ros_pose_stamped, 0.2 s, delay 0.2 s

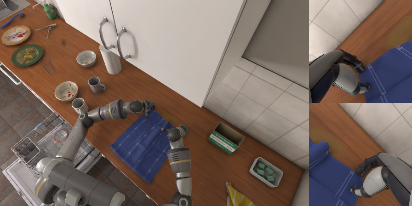R 859 -120 19, 0 0 -100, 100 0 0, 28, tips 13 19 105, 20 60 105, 5 60 105, -8 34 55, -18 33 50. L 863 124 19, 0 0 -100, -100 -1 0, 28, tips 13 -19 105, 20 -60 106, 5 -60 105, -8 -34 56, -18 -33 50. Camera 430 -286 1125, 39 33 -86, 63 -78 -2
right_pose: {position: {x: 0.8595, y: -0.1203, z: 0.0187}, orientation: {x: 0.707, y: 0.707, z: 0.000, w: 0.000}}
right_gripper: {position: 0.0280}
right_thumb: {thumb_x: 0.0130, thumb_y: 0.0191, thumb_z: 0.1048}
right_index: {index_x: 0.0200, index_y: 0.0596, index_z: 0.1053}
right_middle: {middle_x: 0.0051, middle_y: 0.0598, middle_z: 0.1053}
right_ring: {ring_x: -0.0081, ring_y: 0.0337, ring_z: 0.0553}
right_little: {little_x: -0.0178, little_y: 0.0326, little_z: 0.0501}
left_pose: {position: {x: 0.8626, y: 0.1241, z: 0.0192}, orientation: {x: -0.710, y: 0.704, z: 0.000, w: 0.000}}
left_gripper: {position: 0.0279}
left_thumb: {thumb_x: 0.0127, thumb_y: -0.0192, thumb_z: 0.1045}
left_index: {index_x: 0.0197, index_y: -0.0599, index_z: 0.1055}
left_middle: {middle_x: 0.0054, middle_y: -0.0596, middle_z: 0.1053}
left_ring: {ring_x: -0.0081, ring_y: -0.0339, ring_z: 0.0556}
left_little: {little_x: -0.0180, little_y: -0.0328, little_z: 0.0497}

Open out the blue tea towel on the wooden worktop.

right_pose: {position: {x: 0.8581, y: -0.1257, z: 0.0127}, orientation: {x: 0.706, y: 0.708, z: 0.000, w: 0.000}}
right_gripper: {position: 0.0282}
right_thumb: {thumb_x: 0.0130, thumb_y: 0.0189, thumb_z: 0.1048}
right_index: {index_x: 0.0200, index_y: 0.0597, index_z: 0.1053}
right_middle: {middle_x: 0.0051, middle_y: 0.0600, middle_z: 0.1053}
right_ring: {ring_x: -0.0081, ring_y: 0.0337, ring_z: 0.0554}
right_little: {little_x: -0.0173, little_y: 0.0326, little_z: 0.0495}
left_pose: {position: {x: 0.8661, y: 0.1247, z: 0.0121}, orientation: {x: -0.707, y: 0.707, z: 0.001, w: -0.004}}
left_gripper: {position: 0.0278}
left_thumb: {thumb_x: 0.0126, thumb_y: -0.0194, thumb_z: 0.1046}
left_index: {index_x: 0.0197, index_y: -0.0601, index_z: 0.1056}
left_ring: {ring_x: -0.0081, ring_y: -0.0340, ring_z: 0.0557}
left_little: {little_x: -0.0178, little_y: -0.0328, little_z: 0.0497}
